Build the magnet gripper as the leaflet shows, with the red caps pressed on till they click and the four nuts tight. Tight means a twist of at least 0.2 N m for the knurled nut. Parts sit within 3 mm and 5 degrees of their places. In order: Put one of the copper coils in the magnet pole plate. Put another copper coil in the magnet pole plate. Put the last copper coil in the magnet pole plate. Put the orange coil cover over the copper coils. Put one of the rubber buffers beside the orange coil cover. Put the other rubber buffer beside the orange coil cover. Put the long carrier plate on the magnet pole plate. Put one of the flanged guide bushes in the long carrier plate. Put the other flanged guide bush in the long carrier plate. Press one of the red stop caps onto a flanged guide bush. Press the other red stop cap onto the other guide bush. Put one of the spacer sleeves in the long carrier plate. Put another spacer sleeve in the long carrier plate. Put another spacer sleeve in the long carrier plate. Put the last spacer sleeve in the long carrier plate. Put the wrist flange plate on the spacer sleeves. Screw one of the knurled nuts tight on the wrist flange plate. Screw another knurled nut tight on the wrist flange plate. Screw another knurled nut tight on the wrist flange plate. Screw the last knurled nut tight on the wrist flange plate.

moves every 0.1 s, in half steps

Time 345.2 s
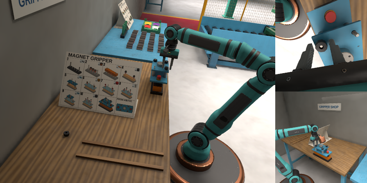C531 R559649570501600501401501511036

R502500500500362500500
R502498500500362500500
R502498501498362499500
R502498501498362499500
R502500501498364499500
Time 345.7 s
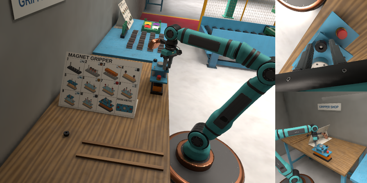C531 R559649570501600501436502423036

R501500502497364500500
R503500501497362499500
R502498499497362499500
R502498500498362500500
R502498500498362500500
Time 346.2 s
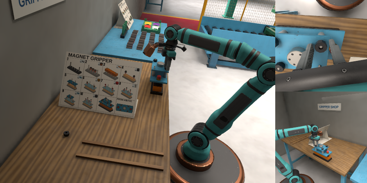C531 R559650570501600501528501404036

R502500501498362499500
R502500501498362499500
R502500501498362499500
R501498502499362498500
R502498499499362498500
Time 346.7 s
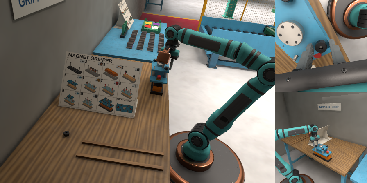C531 R559650570500600501596500471036

R502498499499362498500
R502500500500370498500
R502500500500406498500
hold
hold
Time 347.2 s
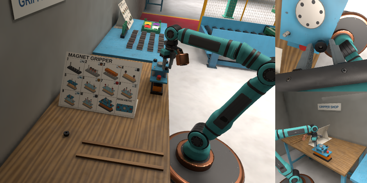C531 R559650570500600501588499548036

hold
hold
hold
R502498501500500500500
R502498501500506500464
R502498501500544500500
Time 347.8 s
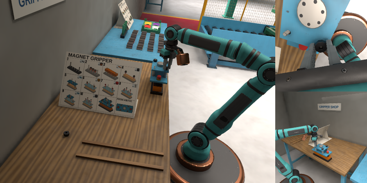C531 R559650570501600501588499548024

R502498501500586500500
R502498501501620503500
R502498501501634503500
R502498500502638502500
R502498500502638502500
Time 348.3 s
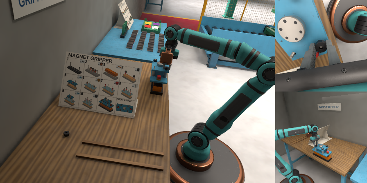C531 R559650570501600501594499466024

R502498499502638501500
R503498501502638504500
R503498500502638503500
R503498500503638503500
R502498501503638502500
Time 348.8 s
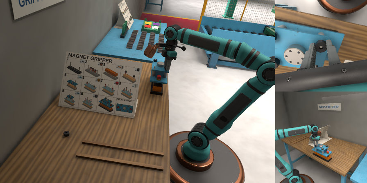C531 R559650570501600500523500403024

R502498501504638501500
R502498500504638503500
R502498500504638502500
R502498499504638501500
R502498499503638501500
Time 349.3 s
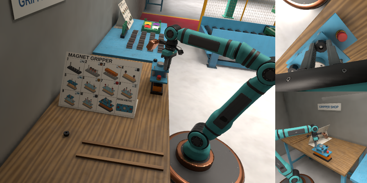C531 R559650570501600500432500427024

R502498499503638500500
R503500500503638500500
R503500499503636499500
R503500499502636501500
R502500498502638500500
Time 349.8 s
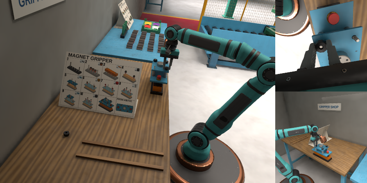C531 R559650570500600501401500516024

R502500500502638500500
R502498499502638499500
R500498500500638500500
R502500499501638502500
R501500498502638501500
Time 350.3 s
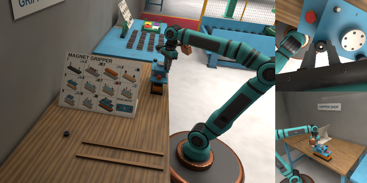C531 R559650570501600501459500591024

R500500500502638501500
R500500500501630503500
R500498500502594502500
R500500500502552502500
hold
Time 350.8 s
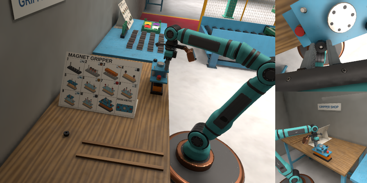C531 R559650570501600501528499596024

hold
hold
hold
R502498499500456500515
R502498499500412500512
R502498499500376500500
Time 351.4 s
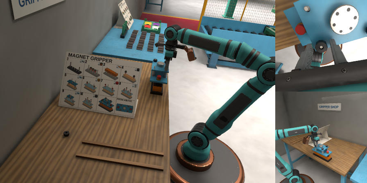C531 R559650570501600501511499599039

R502498500500364500500
R502498500500362500500
R502498501501362498500
R502498501501362498500
R502498501501362498500
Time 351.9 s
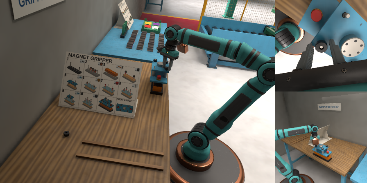C531 R559650570501600501424500565036

R501498502500362500500
R503498501500362500500
R502498499499362498500
R502498500500362498500
R502498500498362500500
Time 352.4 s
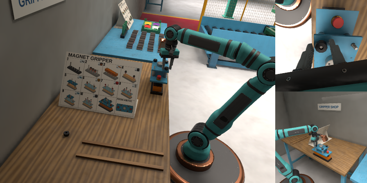C531 R559650570501600501404502472036

R502498501498362499500
R502498501498362499500
R502498501498362499500
R501498502499362498500
R502498499497362499500
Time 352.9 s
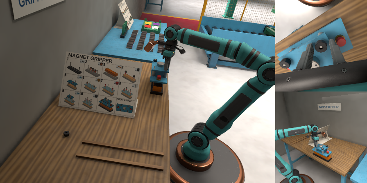C531 R559650570501600501470502405036

R502498499498362501500
R502498500498364500500
R502498500498364500500
R502498501499362498500
R502500501499362497500
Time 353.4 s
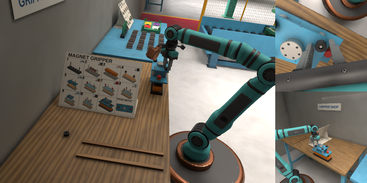C531 R559650570500600501563501422036

R502500501498362499500
R501498502499362498500
R502498499499362498500
R502498499499362498500
R502498500500370496500
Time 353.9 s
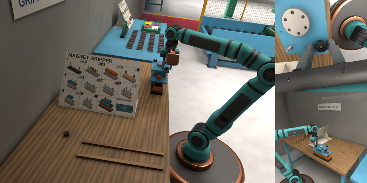C531 R559650570500600501600500510036

R502498500498406498500
hold
R502498501500482500500
hold
hold
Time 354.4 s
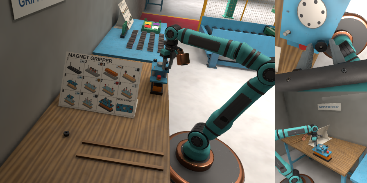C531 R559650570500600501587499549036

hold
R500500500500544500464
R500500500500588500500
R502500501500624500500
R502500501501636503500
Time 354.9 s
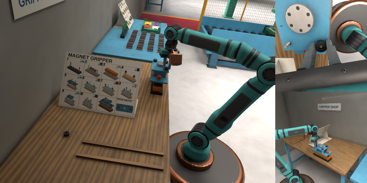C531 R559650570501600501600499505024

R502500500502638502500
R502500500502638502500
R502500500500638502500
R502500499502638504500
R503500500502638503500
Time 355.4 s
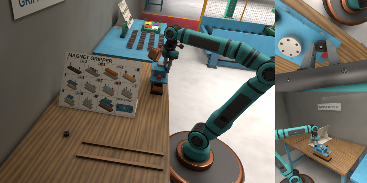C531 R559650570501600500559500419024

R501500501503638503500
R502500501503638502500
R502500501504638501500
R502500500504638503500
R502500500504638502500
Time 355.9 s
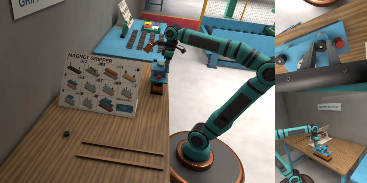C531 R559650570501600500465500406024

R502500499502638501500
R502500499503638501500
R502500499503638500500
R500500500503638500500
R502500501502638501500
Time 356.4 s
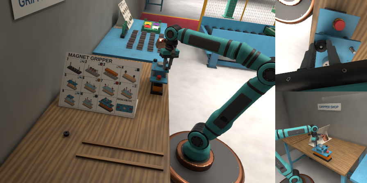C531 R559650570500600501403501478024

R502500501502638501500
R502500500502638500500
R502500500502638500500
R502500499501638502500
R502500499501638502500
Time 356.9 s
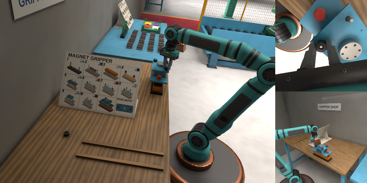C531 R559650570500600501427500569024

R500500500501638502500
R500498500502638501500
R500500500502638501500
R500500500501630503500
R502500500502594502500
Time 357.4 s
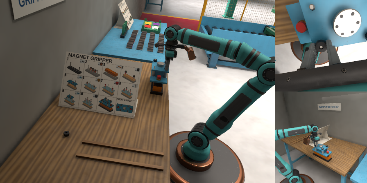C531 R559650570501600501515499599024

hold
R502500500500518500500
hold
hold
hold
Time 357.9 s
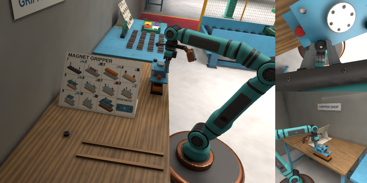C531 R559650570501600501529499596024

R502500499500456500515
R502500499500412500512
R502498499500376500500
R502498500500364498500
R502498500500362498500
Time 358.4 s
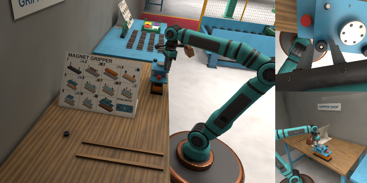C531 R559650570501600501464499593036

R502498501501362498500
R502498501500362500500
R502498501500362500500
R501498502499362498500
R500498500499362498500
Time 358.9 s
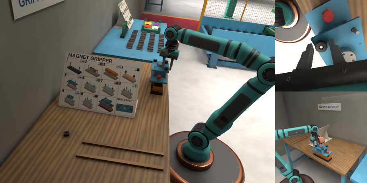C531 R559650570501600501402501521036

R502498499499362498500
R502498500500362500500
R502498500500362500500
R502498501498364499500
R502498501498364499500
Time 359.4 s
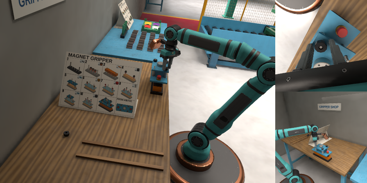C531 R559650570501600501428502430036

R503498500498362499500
R503498500498362501500
R503500501498362501500
R503500501497362499500
R502500500498362498500
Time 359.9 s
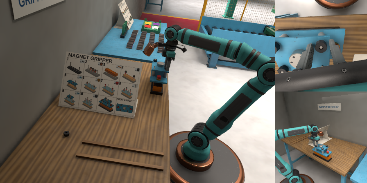C531 R559650570501600501519501402036

R502498500498362498500
R502498501498362499500
R502498501498362499500
R500498500498362499500
R500498500499362498500
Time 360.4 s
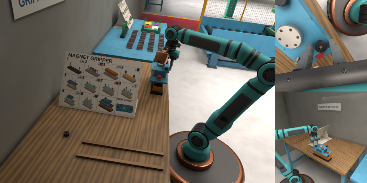C531 R559650570500600501592500462036

R500498500499362498500
R502498501499364498500
R502498500500370498500
R502498500500406498500
hold
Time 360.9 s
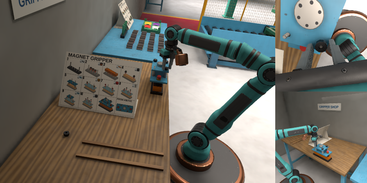C531 R559650570500600501589499546036

hold
hold
hold
R502500501500500500500
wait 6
R502498501
hold
hold
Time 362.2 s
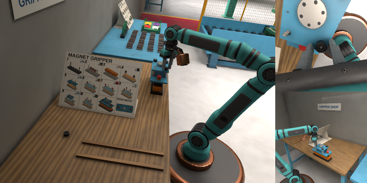C531 R559650570501600501587499549036

R502500501500544500464
R502500501500588500500
R502500501502624501500
R502500501501634503500
R502500500502638502500
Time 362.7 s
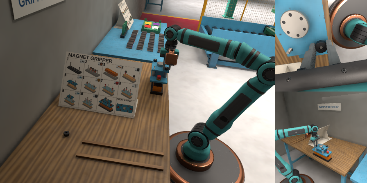C531 R559650570501600501599499485024

R502500500500638502500
R500500500501638504500
R500500500502638504500
R500500500502638503500
R500500500503638503500
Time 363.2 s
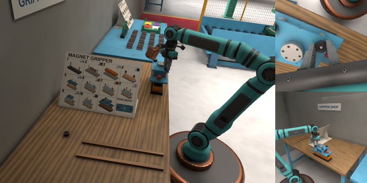C531 R559650570502600500542499409024

R499500502503638502500
R499500502504638501500
R500500502504638503500
R500500502506638502500
R501500502505638503500
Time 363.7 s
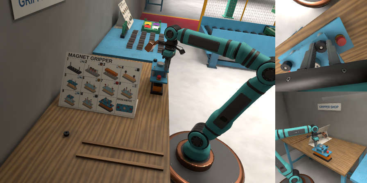C531 R559650570501600500447500415024

R501500502504638500500
R501500502503638500500
R500500503503638500500
R501500503504638500500
R501500503504638499500
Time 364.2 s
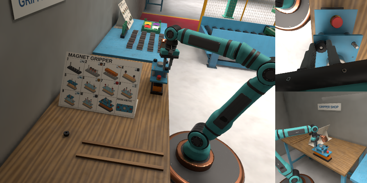C531 R559650570500600500400500497024

R502500502504638501500
R502500504502638500500
R501500504502638499500
R502500504502638499500
R502500503501636502500
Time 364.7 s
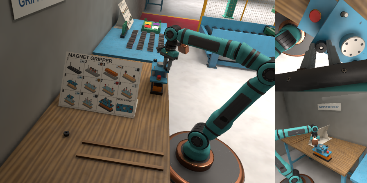C531 R559650570501600501442500582024

R503500503502636501500
R501500503502638501500
R501500503502632501500
R502500502502594500500
R502500502502552500500
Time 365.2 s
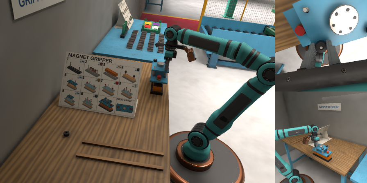C531 R559650570500600500525499597024

hold
hold
hold
hold
R502500501502456499515
R502500501502412499512
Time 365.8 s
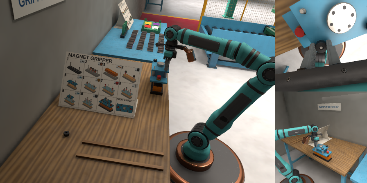C531 R559650570501600500526499597024

R502500501502376499500
R502500502500364498500
R502500502500362498500
R501500502501360498500
R502498501500362500500
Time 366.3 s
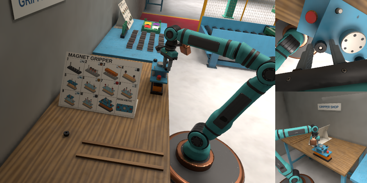C531 R559651571501600500438500579036

R503498500500362500500
R503498500500362500500
R502498499500362500500
R502498499500362500500
R502498500500362500500
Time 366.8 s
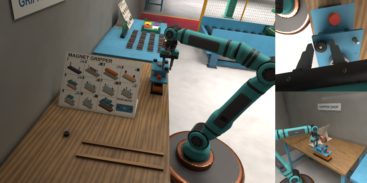C531 R559651571501600501400501492036

R502498500500362500500
R502498501500362500500
R502498501498362499500
R502498501498362499500
R503498500499362498500
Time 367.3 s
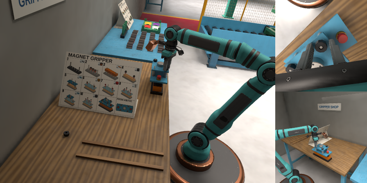C531 R559651571501600501452501412036

R503498501499362498500
R502498499498364501500
R502500500498364500500
R502500500498362500500
R502498501499362498500
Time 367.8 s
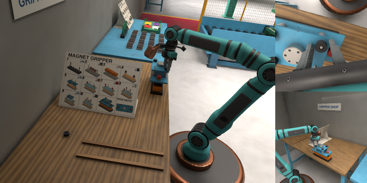C531 R559651570500600501546501411036

R502498501499362497500
R502498501500362497500
R501498502499362498500
R503498501499362498500
R502498499498362499500
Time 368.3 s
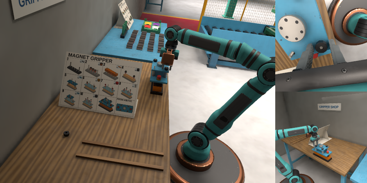C531 R559651571500600501599500490036

R502500500498370498500
R500500500498406498500
hold
R500498500501482498500
hold
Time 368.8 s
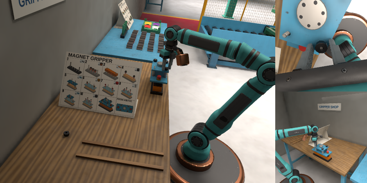C531 R559651571501600501587499549036

hold
hold
R502498501500544500464
R502498501502586501500
R502498501501622503500
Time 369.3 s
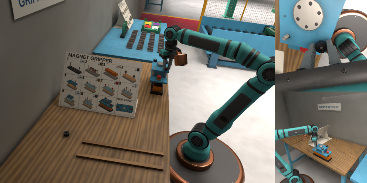C531 R559651571501600501595499532025

R503500499501632503500
R502500500502634502500
R502500500500634502500
R502500500501634504500
R500500500502634504500
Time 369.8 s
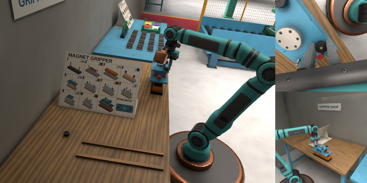C531 R559651571502600500582499442024

R500500500502636503500
R500500500503636503500
R500500500503636502500
R499500502506634502500
R500500502504634503500
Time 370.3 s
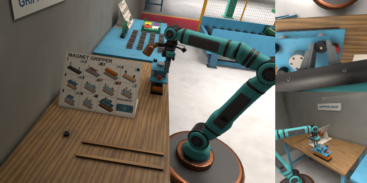C531 R559651570501600500499500400024

R500500502504634502500
R500500502504634501500
R499500503504634500500
R499500503506634501500
R500500503504636501500
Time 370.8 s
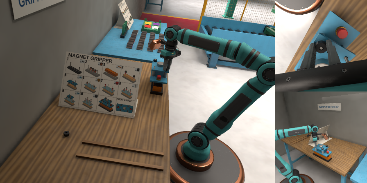C531 R559651570501600500417500444024

R501500503504636501500
R501500503502630501500
R501500504502610500500
R502500504502586500500
R503498504502568500500
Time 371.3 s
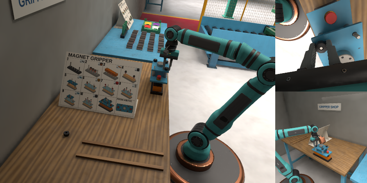C531 R559651570500600500403500526024

R501498504502560499500
R501498504502558499500
R502498504502558499500
R502498503503558501500
R502498503503558501500
